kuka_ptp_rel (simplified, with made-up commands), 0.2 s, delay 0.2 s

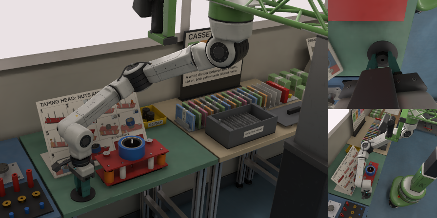R joints -24 63 -104 73 -113 70 4, 511 454 19, 0 1 -100, -98 -19 0, 32. Torso joints 563. Base. Camera -572 830 931, 74 -49 -46, -54 -84 4

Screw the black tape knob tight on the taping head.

PTP_REL {A1 0.79, A2 2.23, A3 0.73, A4 3.34, A5 1.23, A6 2.20, A7 1.45}
GRIP(0.3)
